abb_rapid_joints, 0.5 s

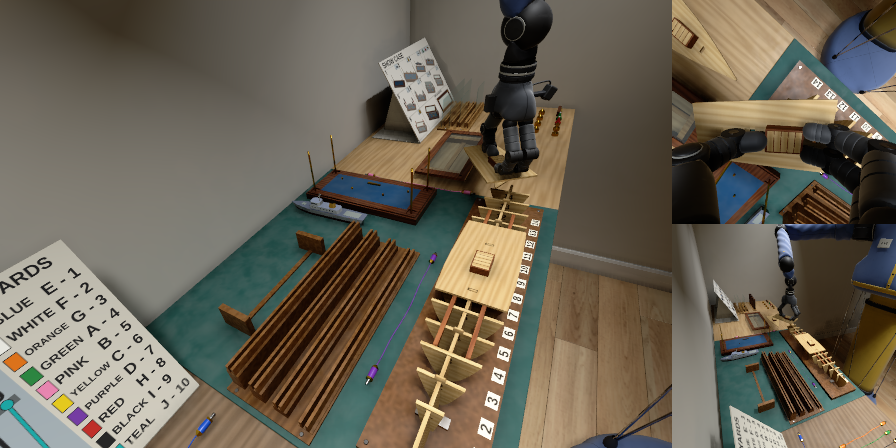R joints 85 66 -115 127 -66 -20 33, 499 -387 140, 0 0 -100, -41 91 0, 39, tips 0 -31 158, 15 30 159, -15 30 160. Torso joints 865. Base. Camera 570 338 509, 34 -73 -59, -93 -34 -12
MoveAbsJ [84.8,66.1,-115.4,126.6,-66.4,-19.7,33.1], vmax, fine, tool0;
g_MoveTo 38.7;
Set_thumb [0.0,-30.9,158.2];
Set_index [15.2,30.4,159.5];
Set_middle [-15.2,30.2,159.8];
Set_torso [864.8];
Set_base [0.0,0.0,0.0];

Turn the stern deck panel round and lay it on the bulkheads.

MoveAbsJ [81.9,56.6,-114.0,129.2,-68.0,-22.7,76.3], vmax, fine, tool0;
g_MoveTo 23.9;
Set_thumb [0.0,-22.3,154.3];
Set_index [15.2,22.8,156.8];
Set_middle [-15.2,22.6,156.8];
